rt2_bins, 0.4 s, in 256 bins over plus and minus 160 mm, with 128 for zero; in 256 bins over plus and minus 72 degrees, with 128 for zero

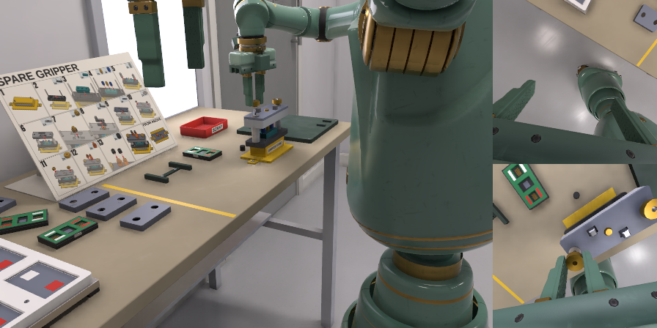R 400 -252 148, 0 -1 -100, -58 -82 0, 23. L 338 334 323, 0 0 -100, 0 -100 0, 110. Base. Camera 118 826 400, 26 -90 -35, -96 -26 -4

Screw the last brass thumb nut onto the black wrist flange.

0 128 129 123 129 128 128 224 128 128 128 128 128 128 0 128 128 128
